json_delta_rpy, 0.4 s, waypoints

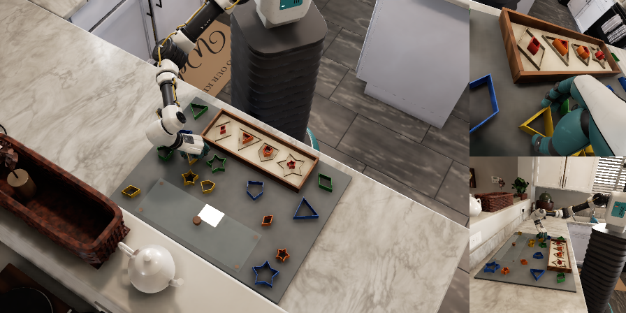R 364 -475 38, 0 0 -100, 8 100 0, 42, tips 15 18 124, 23 75 125, 6 75 125, -10 40 66, -21 39 60. Base. Camera 1363 -679 1642, -50 18 -85, 33 94 1

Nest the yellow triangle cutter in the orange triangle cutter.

{"arm": {"position": {"x": 0.1, "y": -0.4, "z": 0.2}, "grip": 0.24, "thumb": {"thumb_x": 0.5, "thumb_y": 9.7, "thumb_z": -1.4}, "index": {"index_x": -0.3, "index_y": -4.3, "index_z": -0.5}, "middle": {"middle_x": -0.1, "middle_y": -4.1, "middle_z": -0.9}, "ring": {"ring_x": 0.0, "ring_y": 0.0, "ring_z": -3.0}, "little": {"little_x": 0.5, "little_y": 0.5, "little_z": -2.5}}, "base": {"forward": 0.1, "left": -0.1, "turn_left": 0.0}}
